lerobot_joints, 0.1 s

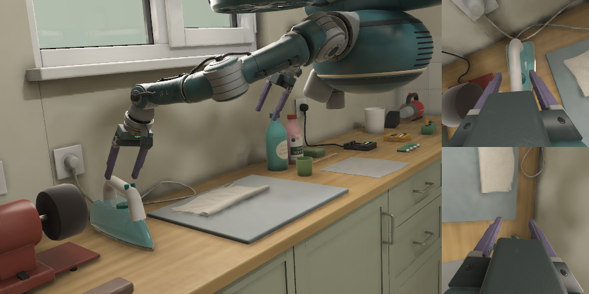R joints 93 40 -97 115 69 -66 -10, 395 -78 244, 41 22 -89, 91 -5 41, 60. L joints 45 65 -47 66 72 -54 -19, 449 464 159, 50 7 -86, -21 -96 -19, 61. Torso joints 678. Camera -542 1127 433, 68 -71 -19, -73 -68 -8
{"right_j1.pos": 93.0, "right_j2.pos": 40.4, "right_j3.pos": -96.5, "right_j4.pos": 115.3, "right_j5.pos": 68.8, "right_j6.pos": -66.4, "right_j7.pos": -10.0, "right_grip.pos": 75, "left_j1.pos": 45.4, "left_j2.pos": 64.5, "left_j3.pos": -47.1, "left_j4.pos": 66.0, "left_j5.pos": 71.6, "left_j6.pos": -53.7, "left_j7.pos": -19.1, "left_grip.pos": 77, "t1.pos": 677.9}

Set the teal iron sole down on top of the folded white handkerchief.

{"right_j1.pos": 93.0, "right_j2.pos": 40.4, "right_j3.pos": -96.5, "right_j4.pos": 115.2, "right_j5.pos": 68.8, "right_j6.pos": -66.4, "right_j7.pos": -10.0, "right_grip.pos": 75, "left_j1.pos": 43.2, "left_j2.pos": 61.2, "left_j3.pos": -47.2, "left_j4.pos": 59.8, "left_j5.pos": 72.2, "left_j6.pos": -49.0, "left_j7.pos": -22.8, "left_grip.pos": 77, "t1.pos": 677.9}
